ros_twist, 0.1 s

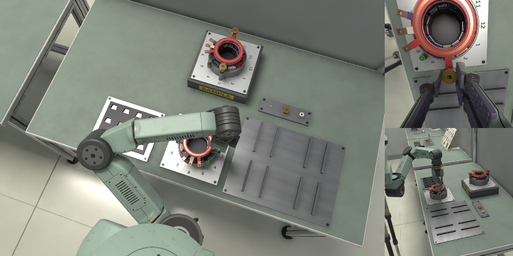R 546 -28 137, 0 0 -100, 99 -11 0, 23. Base. Camera 246 -37 1193, 30 11 -95, 33 -94 0

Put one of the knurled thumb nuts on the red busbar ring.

twist: {linear: {x: -0.002, y: -0.001, z: -0.014}, angular: {x: 0.00, y: -0.02, z: 0.44}}
gripper: {position: 0.018}
cmd_vel: {linear: {x: 0.000, y: 0.000}, angular: {z: 0.00}}
